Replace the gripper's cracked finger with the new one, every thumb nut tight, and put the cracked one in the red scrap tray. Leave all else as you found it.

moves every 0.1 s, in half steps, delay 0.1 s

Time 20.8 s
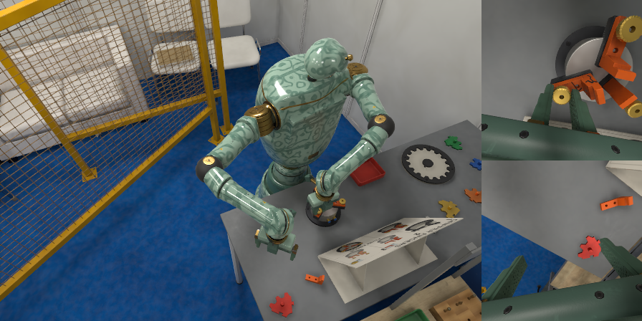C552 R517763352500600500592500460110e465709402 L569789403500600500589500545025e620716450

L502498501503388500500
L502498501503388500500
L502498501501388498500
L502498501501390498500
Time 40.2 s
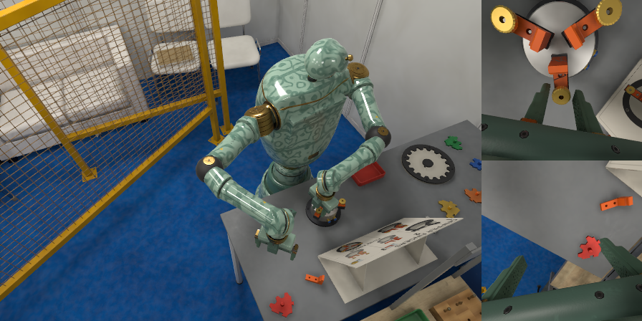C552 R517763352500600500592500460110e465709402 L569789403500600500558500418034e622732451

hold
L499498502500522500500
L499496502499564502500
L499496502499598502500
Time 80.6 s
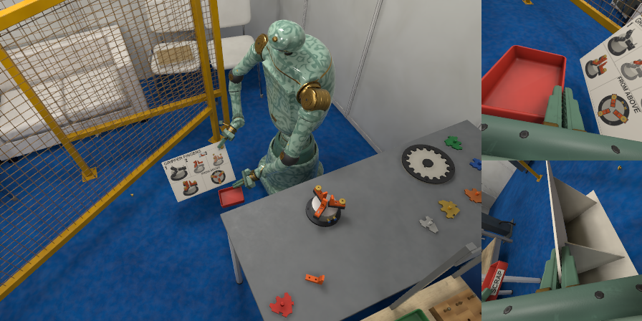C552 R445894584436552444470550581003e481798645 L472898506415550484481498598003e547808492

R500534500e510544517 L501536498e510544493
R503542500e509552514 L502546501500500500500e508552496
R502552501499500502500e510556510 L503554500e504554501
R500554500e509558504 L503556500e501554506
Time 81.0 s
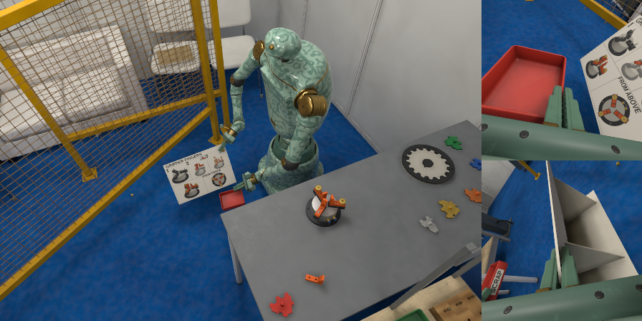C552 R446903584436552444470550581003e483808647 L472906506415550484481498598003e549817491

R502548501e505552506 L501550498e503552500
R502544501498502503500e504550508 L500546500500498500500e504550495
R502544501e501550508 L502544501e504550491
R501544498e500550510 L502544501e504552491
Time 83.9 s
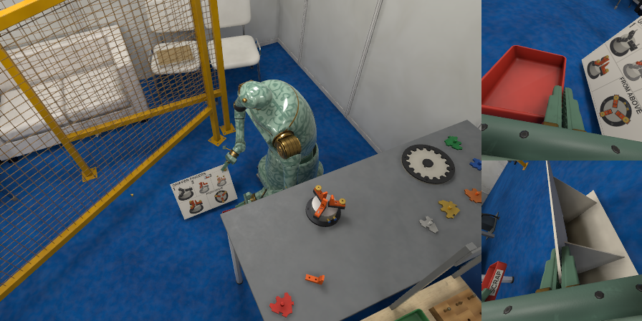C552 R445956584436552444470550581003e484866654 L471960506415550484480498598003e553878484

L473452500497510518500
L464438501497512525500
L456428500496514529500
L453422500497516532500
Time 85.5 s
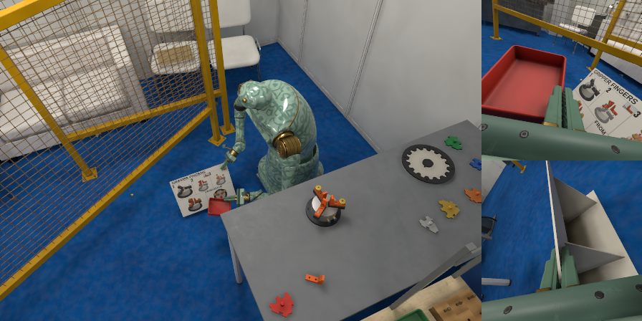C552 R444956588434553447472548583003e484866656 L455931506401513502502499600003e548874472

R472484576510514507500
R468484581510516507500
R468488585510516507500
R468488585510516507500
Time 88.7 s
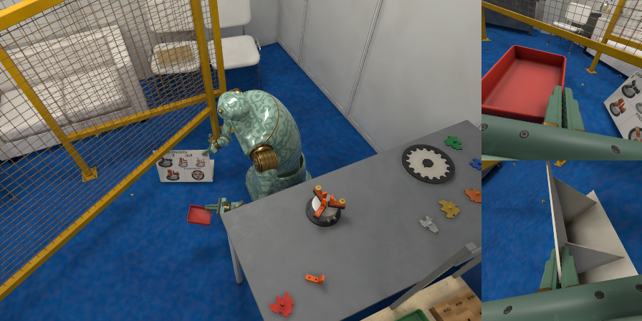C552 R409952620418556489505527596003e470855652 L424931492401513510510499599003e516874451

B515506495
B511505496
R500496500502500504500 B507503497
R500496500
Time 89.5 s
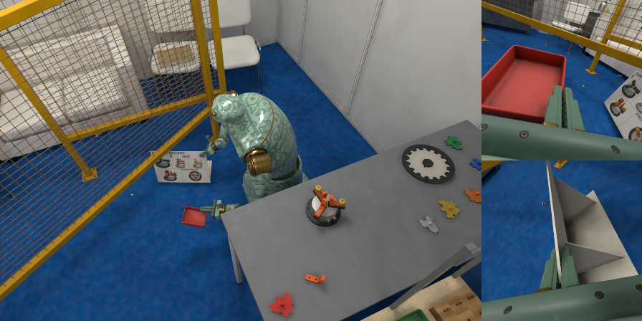C552 R404952618417556490506526596003e466855648 L418931490402513512512499599003e508874446

B504501498
B505502498
B505502498
B506503498
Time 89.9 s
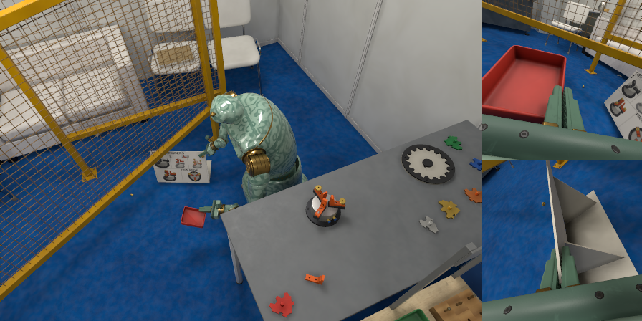C552 R403952617417556491507526596003e465855647 L416931489402513513513499599003e506874445

B507503498
B507503497
B508503497
B509504497
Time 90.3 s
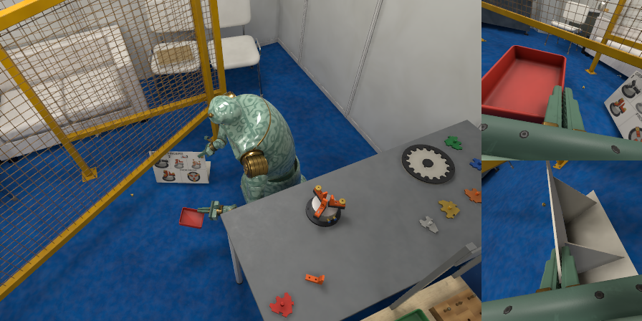C552 R402952616417556491508526596003e463855646 L414931488402513513513499599003e503874444

B509504497
B509504496
B510504496
B510504496
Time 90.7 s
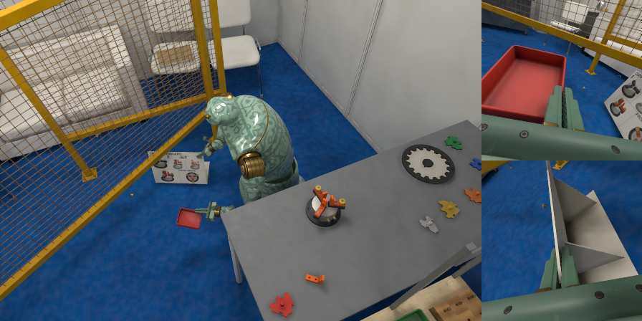C552 R399952615417556492509526596003e461855644 L410931487402513514514499599003e499874441

B510504496
B511505496
B511505496
B510504496
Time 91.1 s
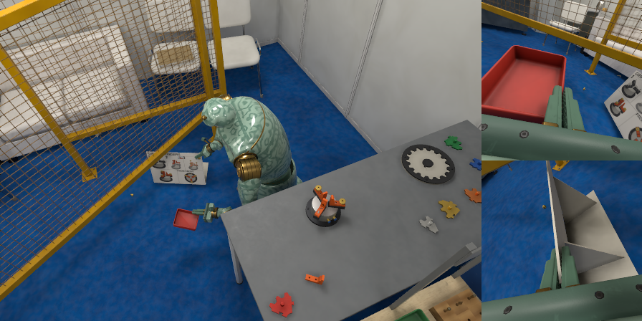C552 R396952613417556493510526596003e459855642 L405931485402513515515499599003e494874439

B510504496
B510504496
B510504496
B509504497
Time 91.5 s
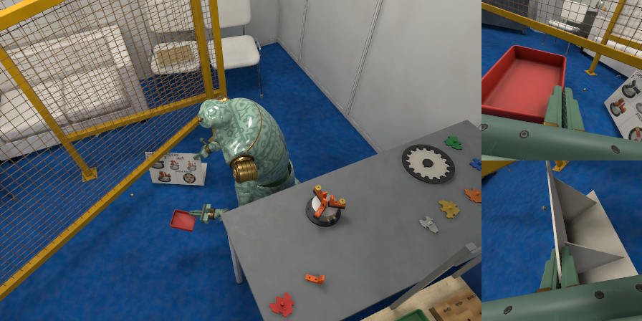C552 R393952612417556494511526596003e456855640 L401931484402513517517499599003e489874436

B509504497
B508504497
B508503497
B507503497
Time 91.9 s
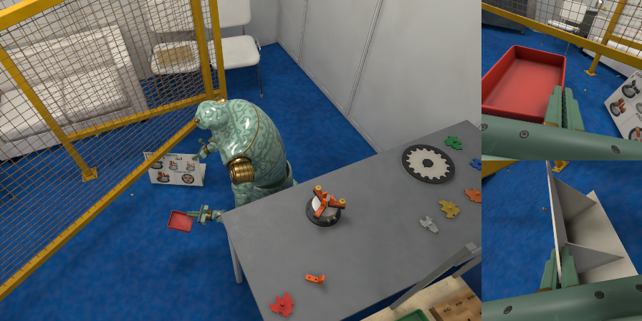C552 R391952611417556495512526596003e454855638 L398931482402513517517499598003e485874434

B507503497
B506502498
B505502498
B504502498
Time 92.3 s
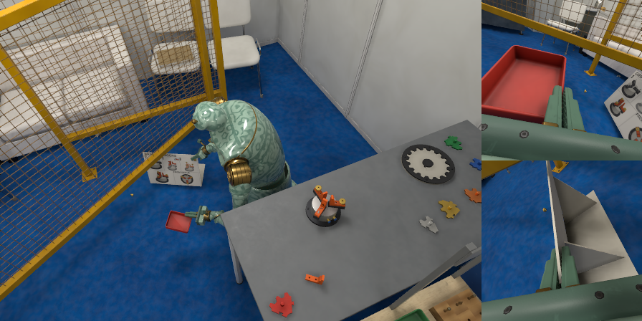C552 R389952610417556496512526596003e452855636 L395931482403513518518499598003e482874433

B503502499
hold
B501500500
hold
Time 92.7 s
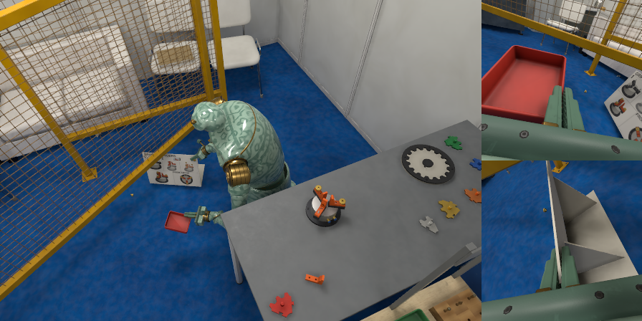C552 R389952610417556496513526596003e452855636 L394931481403513518518499598003e481874432

hold
hold
R500498500
hold
hold
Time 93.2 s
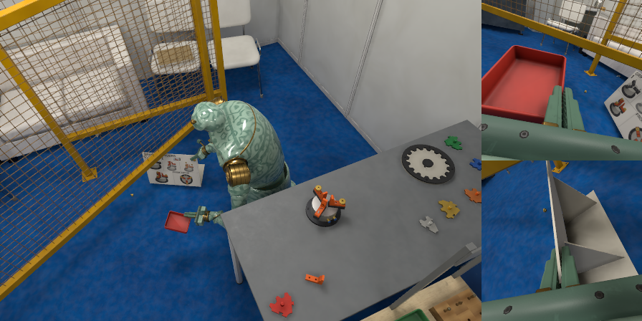C552 R389953610417556496512526596003e451856636 L394931481403513518518499598003e481874432

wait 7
R500498500
hold
hold
hold
hold
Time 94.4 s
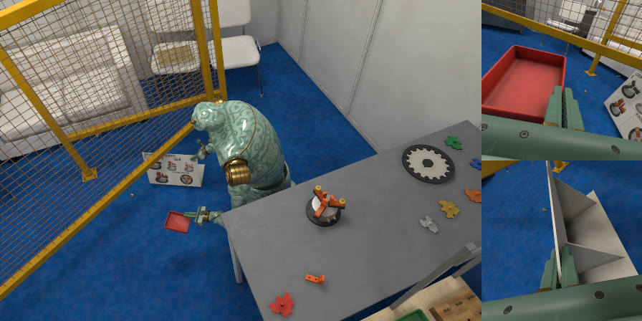C552 R389953610417556496513526596003e451856635 L394931481403513518518499598003e481874432

hold
B502499498
B506496494
B512493490
B517491485
R500496500 B520489482
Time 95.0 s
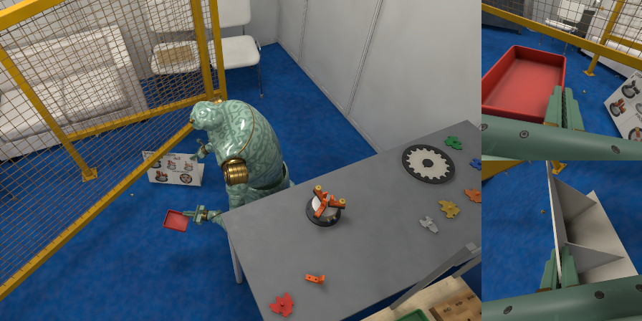C552 R387953613417556497514526596003e450856637 L390931484403513520520499598003e476874433

B522487480
B522487480
B520488482
B517490485
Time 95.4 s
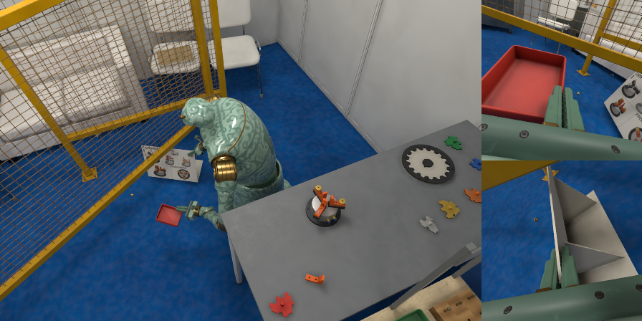C552 R382953623417556502519526595003e447856644 L378931494404513525525499597003e461874439

B513492488
B508496493
B504499497
B504503500
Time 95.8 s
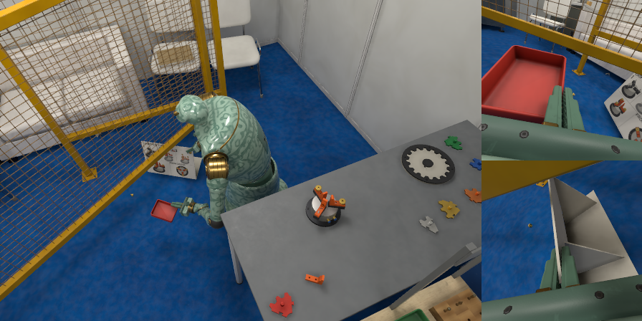C552 R379953629417556504523526594003e444856648 L371931501405513528529499596003e452874442

B507507500
B511512499
B515515499
B518519499
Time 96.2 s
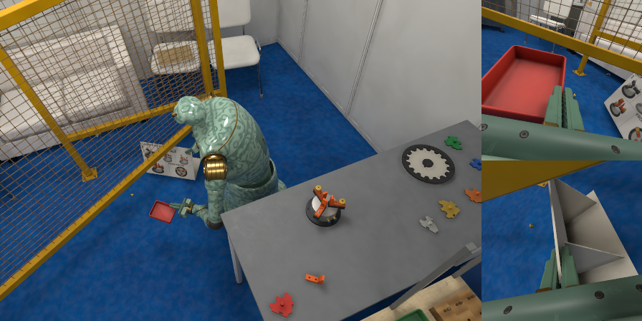C552 R377953626417556505523526594003e442856645 L368931498405513529529499596003e449874440

B521521499
B523523499
B525525499
B526526498
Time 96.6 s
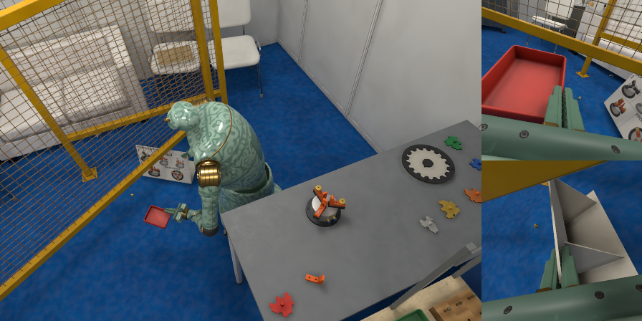C552 R370953617417556505523526594003e435856636 L361931489405513529529499596003e442874430

B526526498
B526526498
B525525499
B523523499
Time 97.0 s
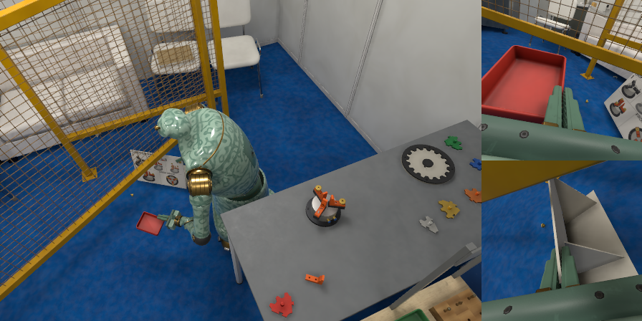C552 R361953606417556505523526594003e427856624 L352931477405513529530499596003e432874418

B521520499
B518517499
B514514499
B510511499
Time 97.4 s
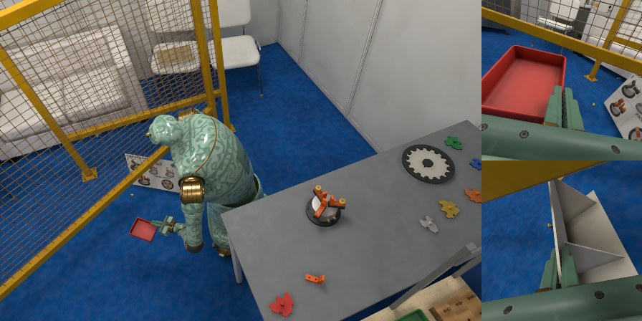C552 R354953596417556506524526594003e419856615 L344931468405513530530499595003e424874409

B507507499
hold
hold
hold
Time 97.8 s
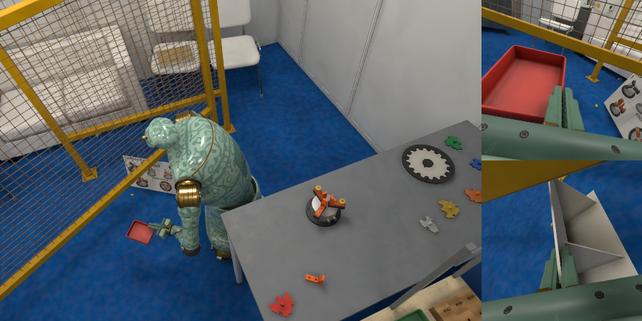C552 R351953593417556506524526594003e417856611 L341931465406513530530499595003e421874406

hold
R499498502
R488498503
R474500506
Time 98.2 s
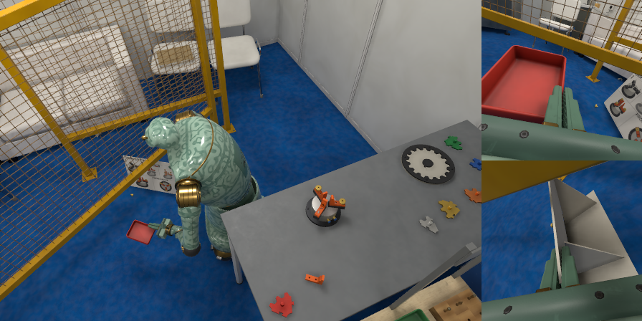C552 R351953593417556506524526594003e417856611 L341931465406513530530499595003e421874406

R465502507
R468504507
R475504507
R486506505
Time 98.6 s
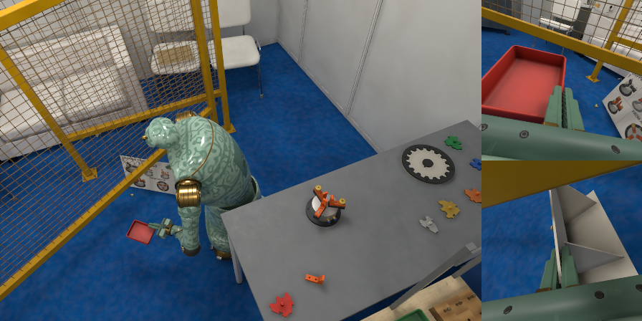C552 R345954595417556505524526594003e414857610 L341931465406513530530499595003e421874406

R496508502
R498510499
R500510500
R500510500
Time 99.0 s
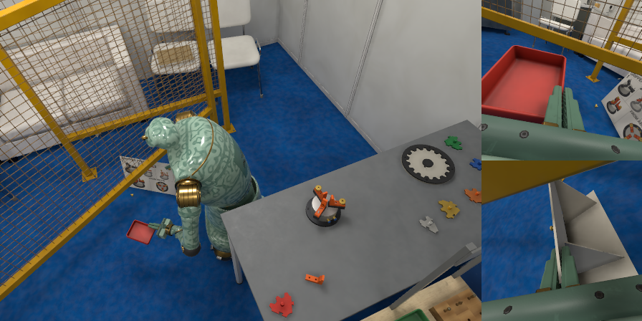C552 R343957595417556506524526594003e412859608 L341931465406513530530499595003e421874406

hold
hold
hold
hold
hold
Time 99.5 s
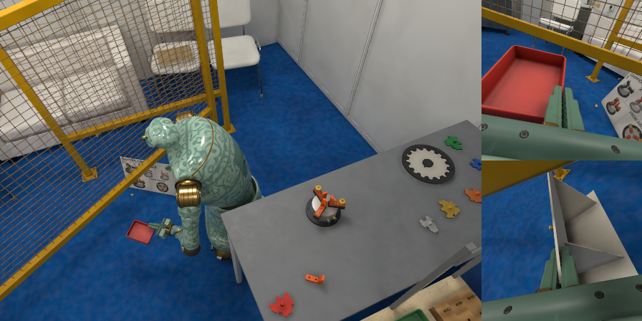C552 R343958595417556506524526594003e412860606 L341931465406513530530499595003e421874406

hold
R499494502
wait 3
R501500498
R501504498
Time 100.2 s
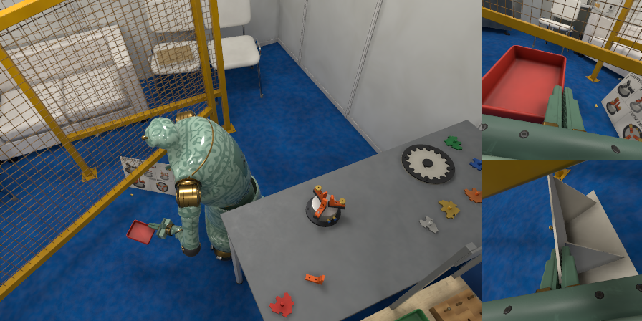C552 R343958595417556506524526594003e412860607 L341931465406513530530499595003e421874406

R498506499
R500506500
R500506500
hold
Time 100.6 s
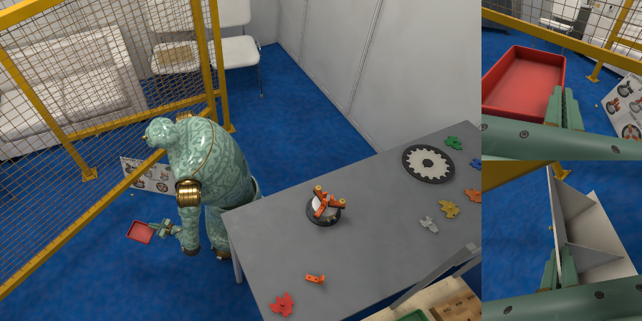C552 R343960595416555506524526594003e412862605 L341931465406513530530499595003e421874406

R500498500500500503500
R500498500500500500500
hold
hold
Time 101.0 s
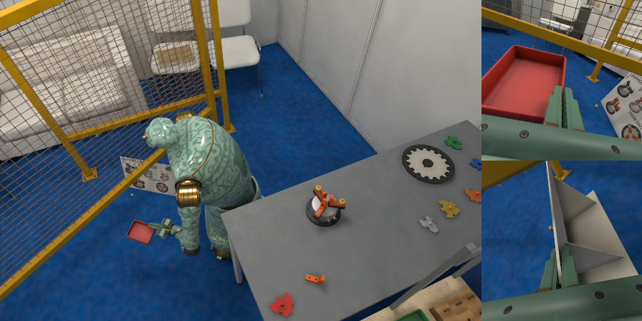C552 R343960595416554506524527593003e412862605 L341931465406513530530499595003e421874406

hold
hold
R499488494501500498500
R497480488
R497478483
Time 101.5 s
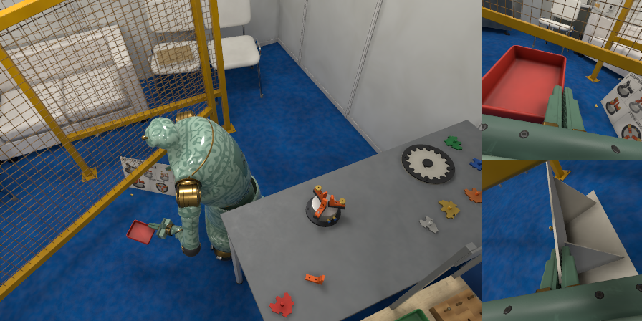C552 R343959595417555506524526594003e412862605 L341931465406513530530499595003e421874406

R495480479
R493484475
R492488474
R493494473
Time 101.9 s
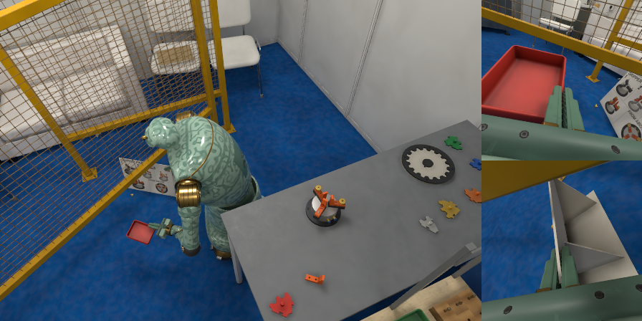C552 R342956591418556506524525594003e413860607 L341931465406513530530499595003e421874406

R493494473
R493496473
R493496475499498504500
R494496481
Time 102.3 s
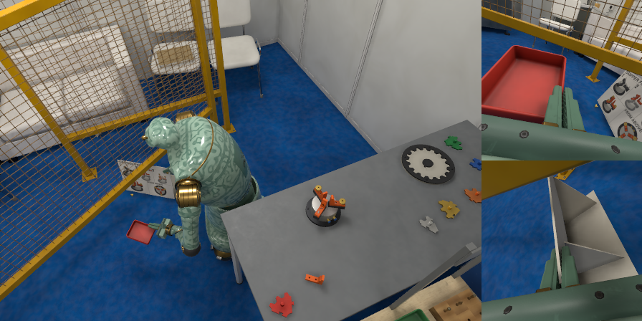C552 R341956585418556506525525594003e413862605 L341931465406513530530499595003e421874406

R496496485
R497496483
R496494482
R496496482
